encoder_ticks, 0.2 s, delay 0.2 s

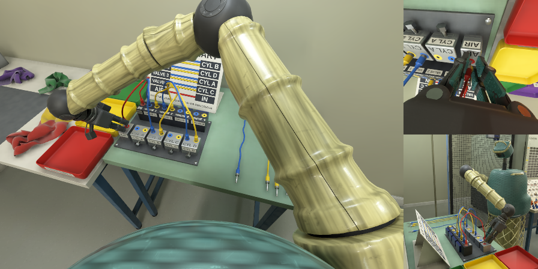R joints 111 -18 65 87 87 82 -49, 646 340 911, 48 -26 -84, 48 88 0, 16. Torso joints 608. Camera 127 2 1453, 65 1 -76, 2 -100 0
3314,1847,2789,3034,3038,2981,1491,16,608

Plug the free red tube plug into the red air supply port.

3281,1898,2834,3022,3094,2952,1427,28,608
